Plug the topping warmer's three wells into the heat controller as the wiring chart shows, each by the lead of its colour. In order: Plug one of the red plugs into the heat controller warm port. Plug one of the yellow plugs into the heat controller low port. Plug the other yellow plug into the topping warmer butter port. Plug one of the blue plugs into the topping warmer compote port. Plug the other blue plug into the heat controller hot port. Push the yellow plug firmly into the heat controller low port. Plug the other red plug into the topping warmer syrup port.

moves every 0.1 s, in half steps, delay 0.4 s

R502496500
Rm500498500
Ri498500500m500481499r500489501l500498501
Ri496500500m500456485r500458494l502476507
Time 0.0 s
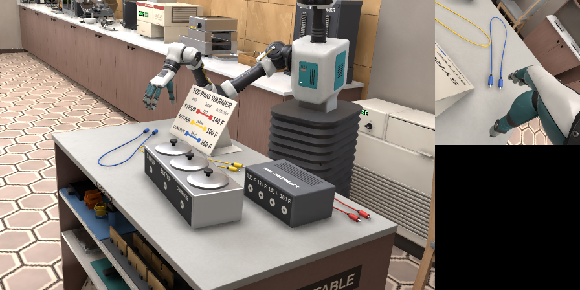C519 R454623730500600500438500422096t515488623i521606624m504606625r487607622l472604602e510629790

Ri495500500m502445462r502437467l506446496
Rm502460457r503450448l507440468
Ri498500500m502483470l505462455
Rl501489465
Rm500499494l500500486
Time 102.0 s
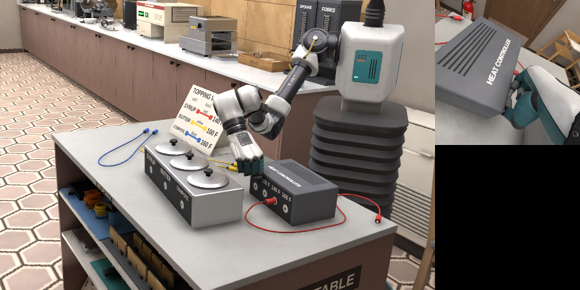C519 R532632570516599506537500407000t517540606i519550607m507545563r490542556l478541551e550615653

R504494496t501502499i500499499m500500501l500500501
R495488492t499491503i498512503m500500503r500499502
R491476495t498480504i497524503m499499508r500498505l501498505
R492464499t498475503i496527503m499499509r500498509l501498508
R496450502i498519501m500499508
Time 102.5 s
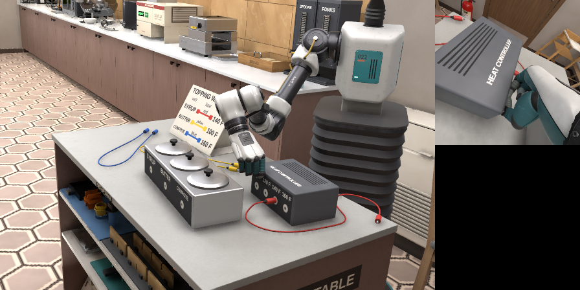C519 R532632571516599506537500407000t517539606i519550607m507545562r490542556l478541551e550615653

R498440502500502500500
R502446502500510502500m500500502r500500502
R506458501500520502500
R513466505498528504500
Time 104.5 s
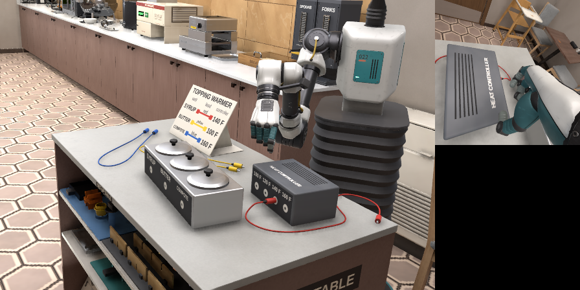C519 R542611574508600498480500402034t515513609i516580611m506544574r490540566l479539559e569620645

B509505440
B510506431
B511506428
R502498502 B511507430
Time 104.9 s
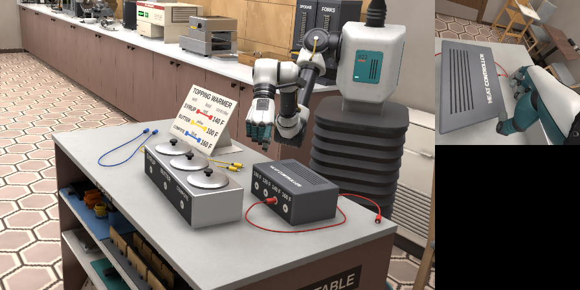C519 R538611577508600498476500403034t515513609i516580611m506544574r490540566l479539559e568620647

B510506437
B508505448
B505503463
B503502479
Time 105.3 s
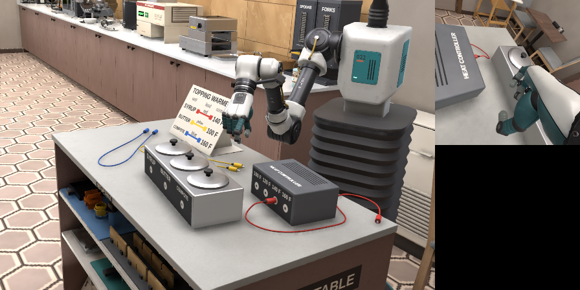C519 R521611593508600497458500409034t515513609i516580611m506544574r490540566l479539559e564620656

hold
hold
hold
hold
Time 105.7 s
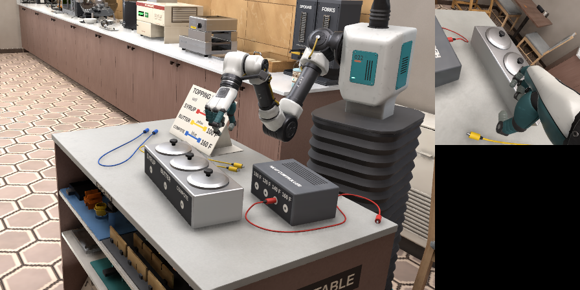C519 R510611608507600495445500417034t515513609i516580611m506544574r490540566l479539559e562620664

hold
hold
R511528507500496500500t500497505i499505508
R520560514500494502500t500491513i499516515
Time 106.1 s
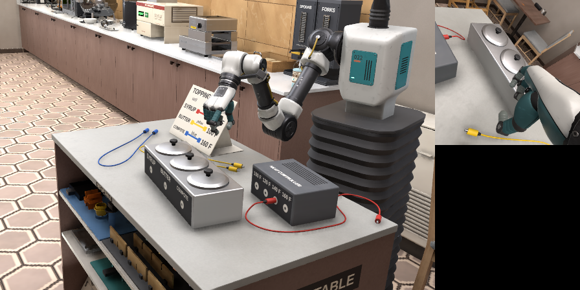C519 R509611609507600495444500417034t515513609i516580611m506544574r490540566l479539559e562620664

R522576520500492502500t500479514i500523511
R520570518500492502500t500479507
R516562516500492500500t501485500i501507499
R513558513500492500500t500494499
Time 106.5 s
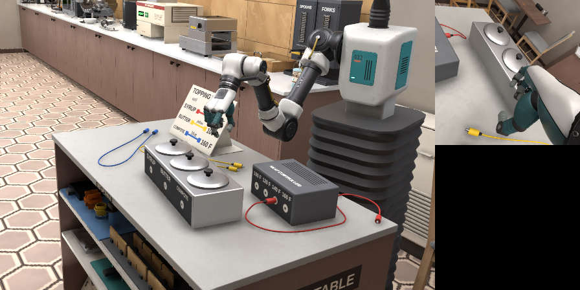C519 R510615610507600496445500416038t515511613i515585617m506544574r490540566l479539559e563621666

R509550507500494502500
R508546503500496500500
R506540499500498500500
R504536500
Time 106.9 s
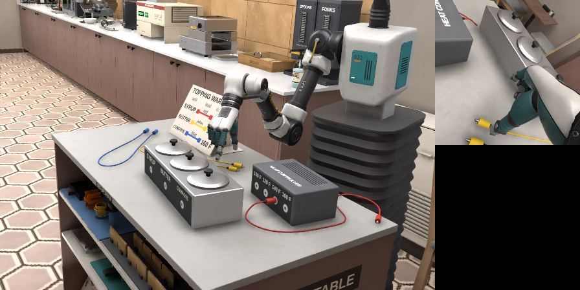C519 R514630613506600496450500413071t516489623i515605624m506544574r490540566l479539559e570628676

R504530500
R502526500
R502516500
R502510498
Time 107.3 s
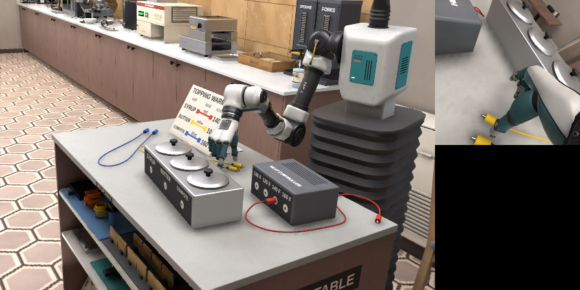C519 R514639614506600496452500412072t515488623i515606624m506544574r490540566l479539559e574630681

R501502494
R499500490
R495496486
R494498483
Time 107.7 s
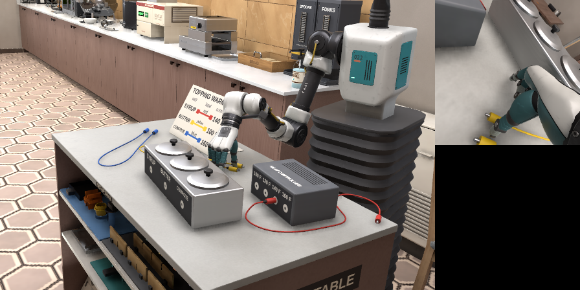C519 R514644614506600496452500412072t515488623i515606624m506544574r490540566l479539559e576631682

R492498479
R491496475
R492496477
R492496483
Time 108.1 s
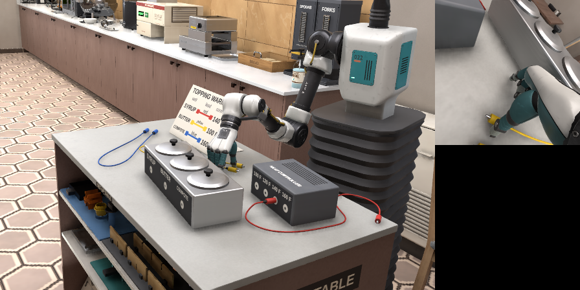C519 R513645612506600496452500412072t515488623i515606624m506544574r490540566l479539559e576631681

R495494490
R500492500
R509486511
R514484521
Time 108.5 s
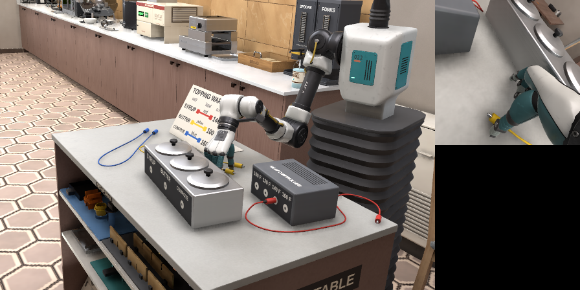C519 R511645607506600496452500412072t515488623i515606624m506544574r490540566l479539559e575630676

R517482526
R517484530
R519486532
R519490530
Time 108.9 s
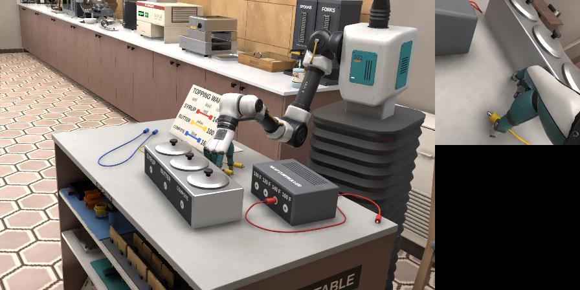C519 R511644607506600496452500412072t515488623i515606624m506544574r490540566l479539559e574629675

R512492519
R507496507
hold
hold
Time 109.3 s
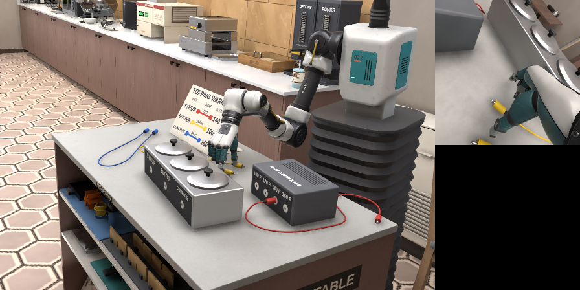C519 R515641614506600496452499412072t515488623i515606624m506544574r490540566l479539559e575631681

hold
hold
hold
R502496500
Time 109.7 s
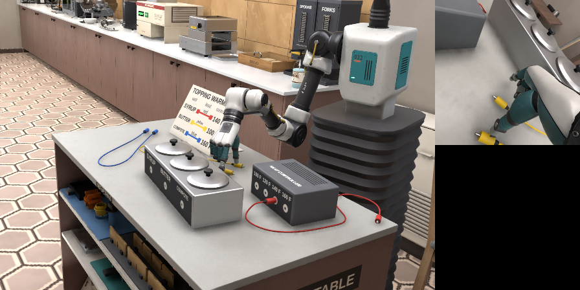C519 R516641615506600496452500412072t515488623i515606624m506544574r490540566l479539559e576631683

hold
hold
R502500504500508500500t500511502i500491502
R503504508500518500500t500514502i500489502
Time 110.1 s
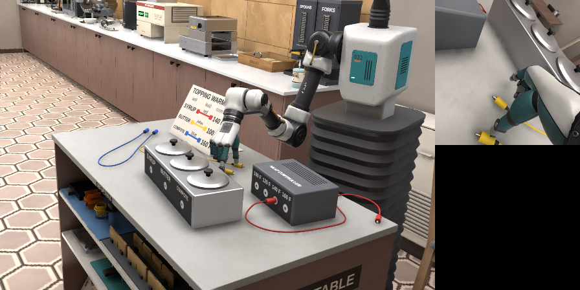C519 R516641615506600496452500412072t515488623i515606624m506544574r490540566l479539559e576631683

R503508508500524500500t500514501i500487500
R503508506500522502500i500489494
R502510504500518502500i500489488
R502512502500512500500t500500497i501489484
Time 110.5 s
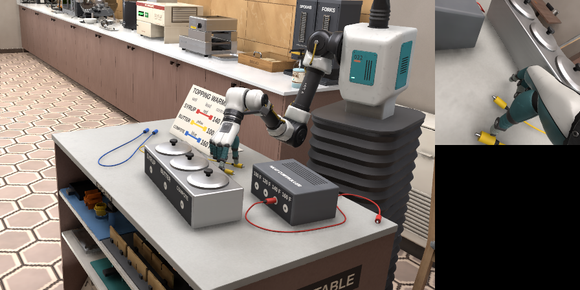C519 R515641616506600496449500414064t515492624i515600625m506544574r490540566l479539559e576632683

R500516500t500505493i501490488
R500520500t500511485i501490494
R502520500t500511484i501490498
R504516500t501510489i501495500
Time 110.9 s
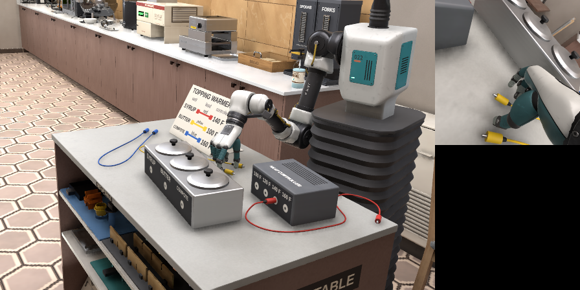C519 R516644617505600495437499422044t515504625i515583617m506544574r490540566l479539559e581633682

R502508500t501509495i500496500
R502506500t501507499i500499500
R502504500t500500499i501496499m500500499r500500499l500500499
Rt500499500i500499500m501500500r499500500l500499500
